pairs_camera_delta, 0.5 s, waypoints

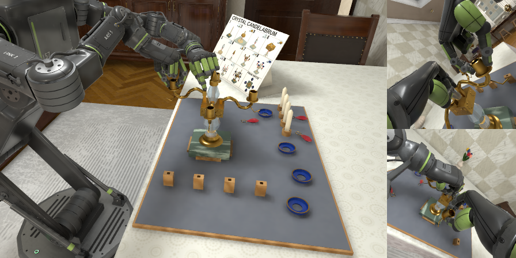R -61 -139 910, 17 84 52, 98 -8 -18, 15, tips 16 32 124, 24 63 125, 7 62 124, -10 43 56, -22 42 51. L 34 -127 910, 27 95 -15, -11 18 98, 0, tips 21 -44 80, 17 -46 124, 6 -43 74, -10 -40 66, -22 -39 60. Base. Camera 616, 1 -84 -54

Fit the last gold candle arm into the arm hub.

R: position x=+3 y=-2 z=+0 rotation rx=+0.1 ry=+0.0 rz=-0.1 grip=-15 thumb thumb_x=+1 thumb_y=+28 thumb_z=-12 index index_x=-3 index_y=-15 index_z=-6 middle middle_x=-1 middle_y=-15 middle_z=-8 ring ring_x=+0 ring_y=-1 ring_z=+1 little little_x=+1 little_y=-1 little_z=+1 | L: position x=+0 y=-1 z=-1 thumb thumb_x=+1 thumb_y=-1 thumb_z=+1 index index_x=+0 index_y=-1 index_z=+1 middle middle_x=+0 middle_y=+0 middle_z=+0 ring ring_x=+0 ring_y=+0 ring_z=+0 little little_x=+0 little_y=+0 little_z=+0 | base forward=+0 left=+0 turn_left=+0.0
